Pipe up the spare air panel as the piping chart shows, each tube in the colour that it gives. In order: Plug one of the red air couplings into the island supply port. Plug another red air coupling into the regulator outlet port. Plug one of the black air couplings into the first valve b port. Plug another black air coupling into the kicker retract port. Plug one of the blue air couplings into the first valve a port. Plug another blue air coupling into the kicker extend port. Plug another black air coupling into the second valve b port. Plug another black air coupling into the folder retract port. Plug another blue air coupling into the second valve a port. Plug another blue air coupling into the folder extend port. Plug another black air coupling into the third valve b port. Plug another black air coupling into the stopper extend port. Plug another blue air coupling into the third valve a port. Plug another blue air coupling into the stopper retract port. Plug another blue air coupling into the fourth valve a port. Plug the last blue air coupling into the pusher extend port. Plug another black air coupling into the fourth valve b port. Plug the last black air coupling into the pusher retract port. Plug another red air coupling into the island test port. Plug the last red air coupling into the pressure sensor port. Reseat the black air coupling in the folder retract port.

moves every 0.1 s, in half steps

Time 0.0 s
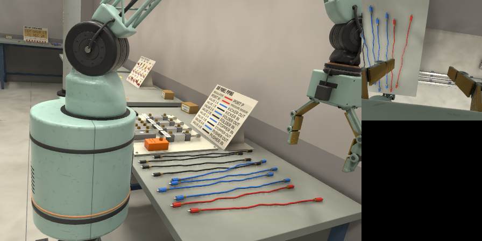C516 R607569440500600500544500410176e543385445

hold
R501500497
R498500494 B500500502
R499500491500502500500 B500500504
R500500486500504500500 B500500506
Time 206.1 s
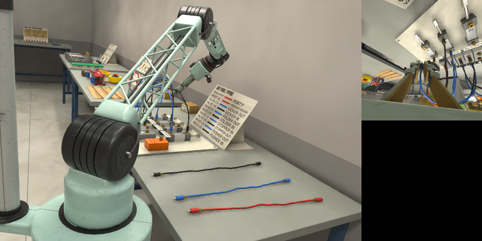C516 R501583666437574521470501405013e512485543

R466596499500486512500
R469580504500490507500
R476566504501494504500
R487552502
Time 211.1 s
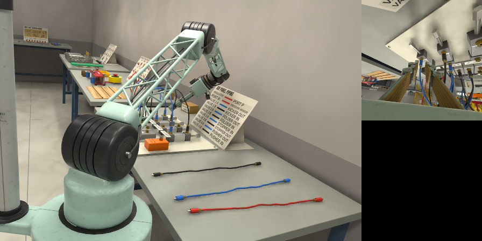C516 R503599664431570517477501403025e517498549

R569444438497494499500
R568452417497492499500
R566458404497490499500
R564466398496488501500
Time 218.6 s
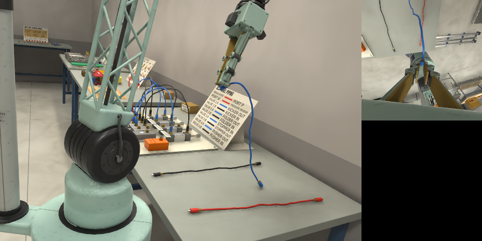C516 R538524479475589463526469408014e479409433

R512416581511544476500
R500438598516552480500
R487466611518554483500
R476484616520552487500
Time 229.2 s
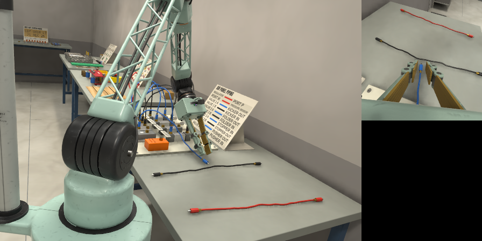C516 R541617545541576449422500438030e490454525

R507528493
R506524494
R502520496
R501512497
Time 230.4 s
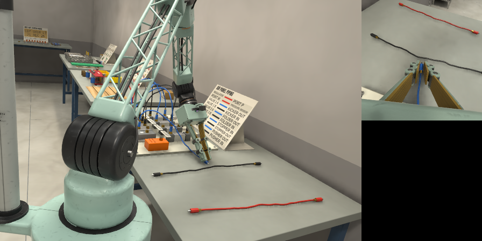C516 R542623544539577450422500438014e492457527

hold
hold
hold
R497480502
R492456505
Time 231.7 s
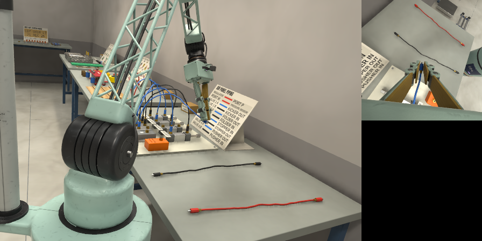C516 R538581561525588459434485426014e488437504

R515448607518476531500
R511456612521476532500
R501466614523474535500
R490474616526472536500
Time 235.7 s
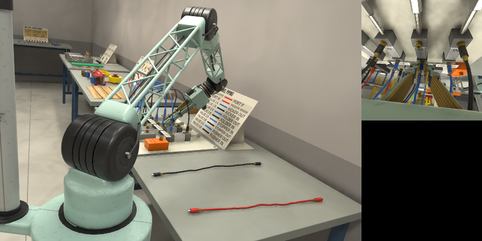C516 R496609615431569480528500404014e516485542

R499500498
R500498500
hold
R500498500
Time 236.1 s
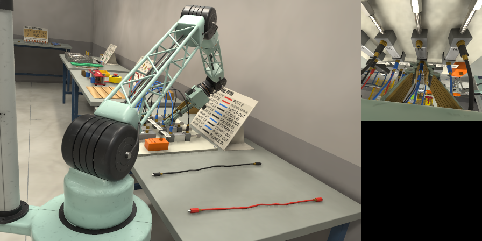C516 R496609615432570480528500404014e515484541

hold
R500498500500500500511
hold
hold
hold
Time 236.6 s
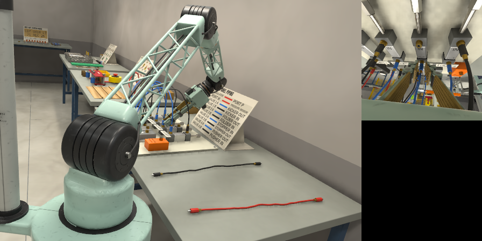C516 R496609615432570480528500404025e515484541

R503498501
R514486503
R528470506
R545452506
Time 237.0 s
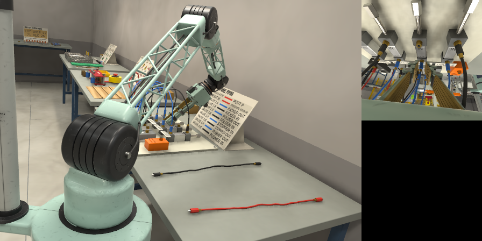C516 R499606615432570480528500404025e516484540

R562442503502500499505
R581446481505500497500
R594458457507500496500
R602468440506500494500
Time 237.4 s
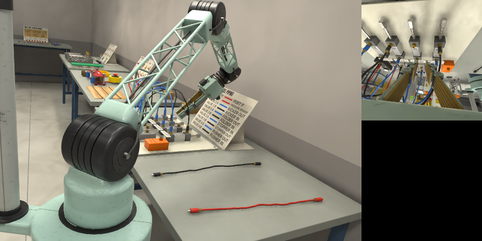C516 R516594611434573483528502404030e523478533

R601478431504500492500
R594484421504500492500
R586488412504498492500
R568490400500494493500
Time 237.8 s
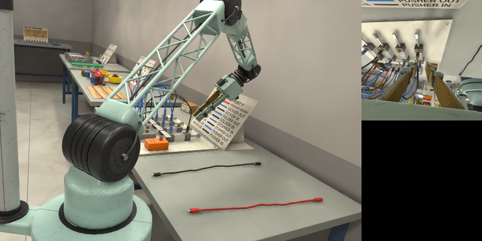C516 R534591597436576487526506404030e532469520

R546492391498492494500
R515496385495490496500
R487498382493490497500
R461500387492488498500
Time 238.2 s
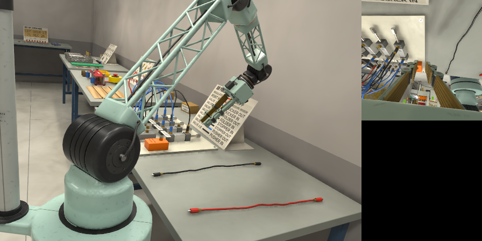C516 R541590569438577485531506405030e533457506

R446500392491488501500
R438504395492488503500
R436504396492488503500
R434502395492488503500
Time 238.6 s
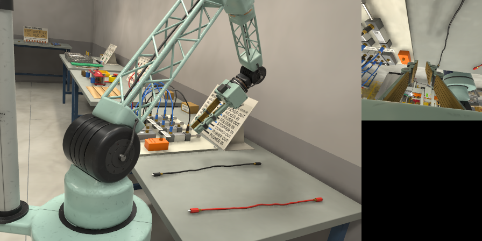C516 R528591545438575479536504407030e527446496

R435502397492488503500
R435506397493488504500
R433510398492488505500
R434518400491490504500
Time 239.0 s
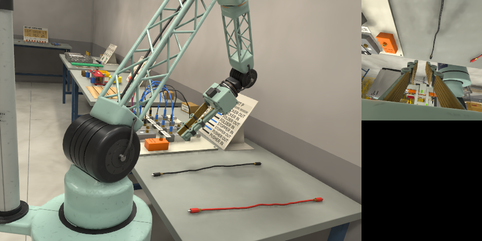C516 R516592525437573474542503409030e521438489

R436530406492490503500
R441546421
R450562442496494501500
R464568464497494499500
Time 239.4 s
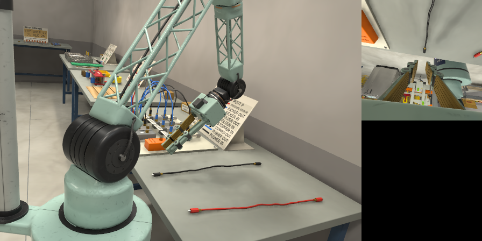C516 R501602505437571468546501411030e520438489

R477568484
R485556491498496497500
R489542495
R492522496
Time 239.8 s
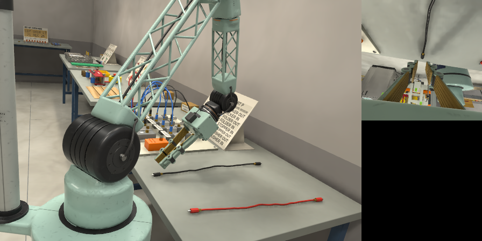C516 R497615502438571465549500413030e524445497

hold
hold
hold
R496512498502502499500
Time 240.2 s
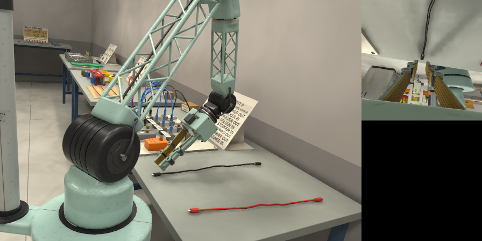C516 R497616502439571466549500413030e523445497

R492526496
R491530497
R491526497
R495518496
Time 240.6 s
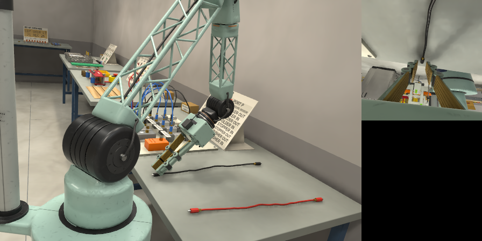C516 R495622501439571466548500412030e526449501

R498510497
R499506498
hold
hold
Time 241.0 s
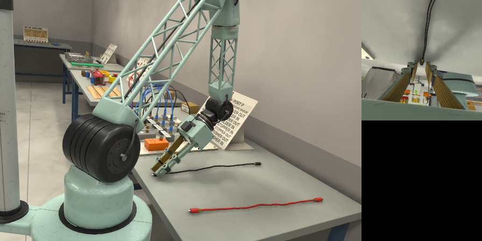C516 R495623500439571467548500412030e526450502

R500498500502502499470
hold
R500500500500500500500
hold
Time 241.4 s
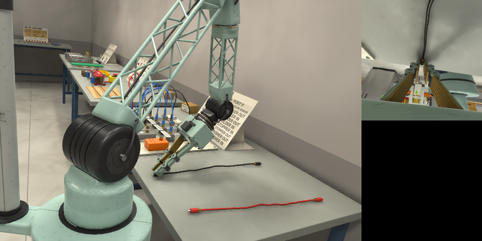C516 R495623500439572467547500412014e526449501

hold
hold
R500480500
R500456500
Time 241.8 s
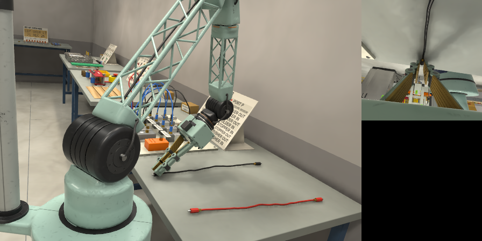C516 R495621501439572467547500412014e525448500

R498430501507496500500
R494414506517492503500
R485404517526486507500
R475404528532482508500
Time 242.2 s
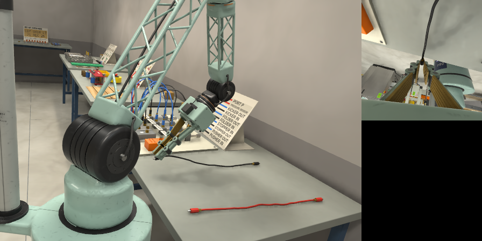C516 R493603502441576473553511416014e513433485

R468406535537480509500
R467408541543480508500
R465412545548480507500
R462414551554478505500
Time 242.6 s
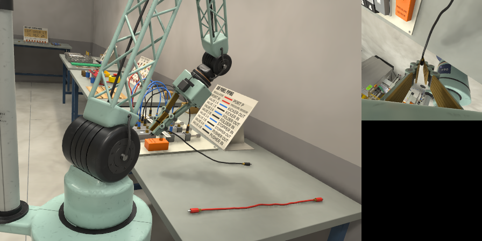C516 R486583511443581487566536434014e495419465

R461424561558476505500
R462440570559476502500
R466462582559476499500
R470484589559478495500
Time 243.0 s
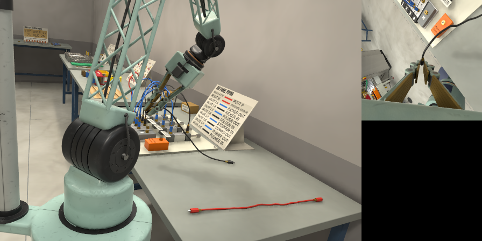C516 R478570526444582510577556468014e483412451

R475504593558480490500
R480518590556482487500
R486528584552484485500
R489536579546484482500
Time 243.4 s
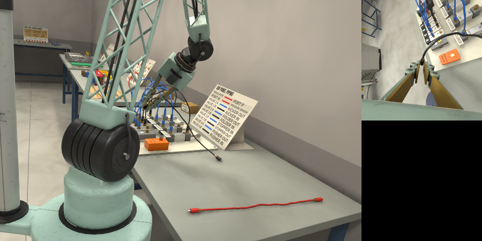C516 R473573546448579532584554504014e482413455

R491538578542486480500
R491540578537486480500
R493538577535488480500
R495538580532490476500
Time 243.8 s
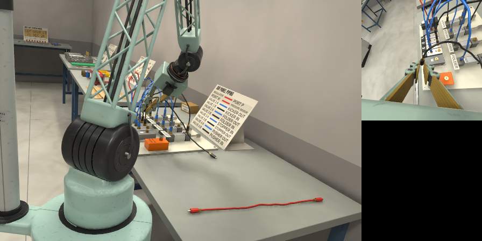C516 R471582563454575546588537528014e484417467

R497540583531490475500
R502540587531490475500
R509542590528492477500
R514542587523494477500
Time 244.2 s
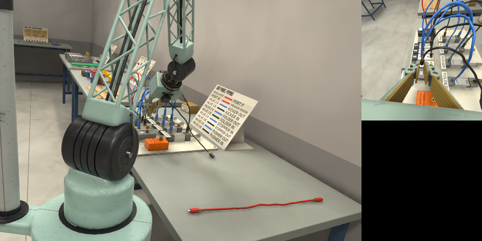C516 R471590582462572558590514542014e485424483

R515544574518498481500
R512548552512500485500
R509546532508502490500
R504542514
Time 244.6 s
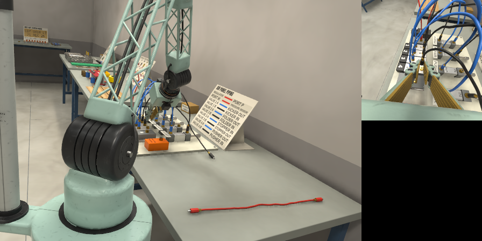C516 R474600594468571563589501545014e487432497

R499532503
hold
hold
hold
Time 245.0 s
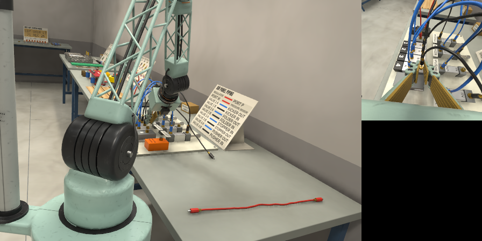C516 R474604594469570564590500544014e487434501

hold
hold
hold
hold
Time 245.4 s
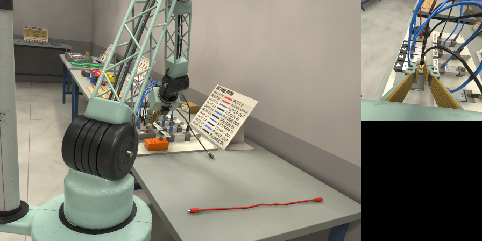C516 R474604594469570564590500544014e487434500

hold
hold
hold
R502502499
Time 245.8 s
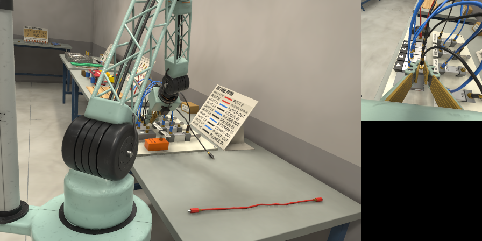C516 R474604594469570564590500544014e487434501

R502506499504500502500
R502510499508500504500
R502512499511500505500
R502510499511500505500
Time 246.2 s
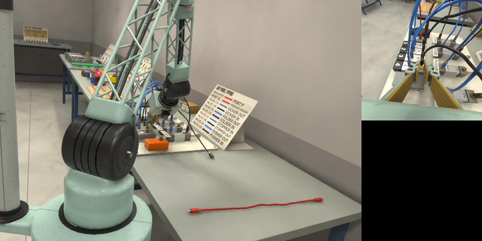C516 R474606594467566568590500544014e490437504

R502512499
R502512499
R500510500
R500512500
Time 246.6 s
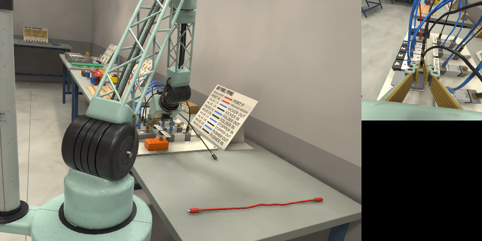C516 R474608594466564569590500544014e493440507

R500514500
R500516500
R500518500
R500518500
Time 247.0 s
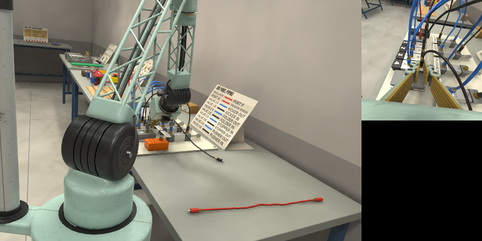C516 R474609594466563570590500544013e494442509

hold
R499510503496500498500
hold
hold
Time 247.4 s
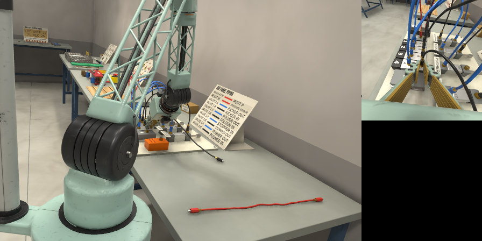C516 R474610594466564569590500545013e494442509

hold
hold
hold
hold
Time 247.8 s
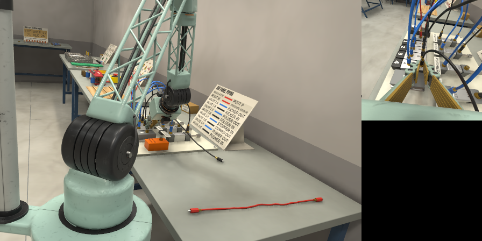C516 R474610594466564569590500544014e494442509

hold
hold
R500504500
R500498500
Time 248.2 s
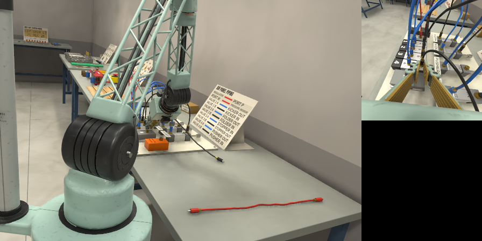C516 R474610594466564569590500544014e494442509

R500496500
hold
hold
hold
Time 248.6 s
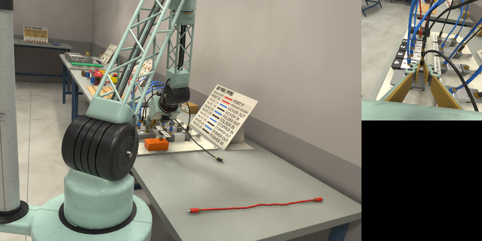C516 R474610594466565568590500544014e493441508

hold
R500500500
hold
hold
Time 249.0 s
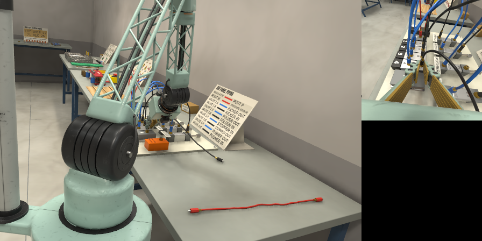C516 R474610594467565569590500544014e493441509

hold
R500500500502500499511
hold
hold
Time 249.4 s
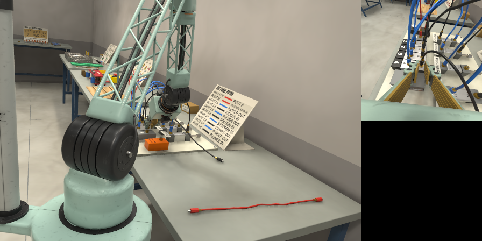C516 R474610594466564569590500544024e493441509

hold
R503494493
R510480482498500501500
R517460467
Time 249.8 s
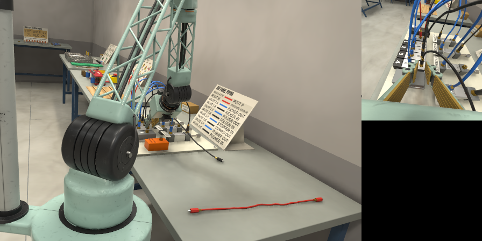C516 R475608592466565569590500544025e493439506

R522444457497502502500
R524428453493504504505
R521416460488510510500
R516412470484516515500
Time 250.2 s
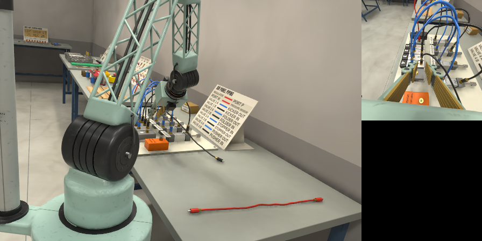C516 R480591582467567567592508538030e491427486

R510418479483518514500
R506424487483518514500
R504428492483518514500
R508432495483520511500
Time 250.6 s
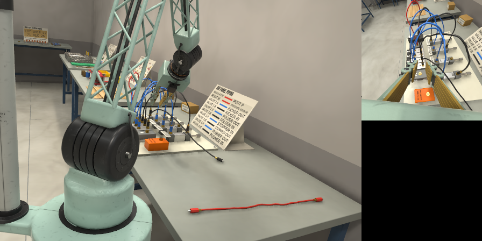C516 R482576579469571563595520524030e483417466

R513436494485522510500
R518442491487524509500
R525448491487524509500
R532454491486526507500
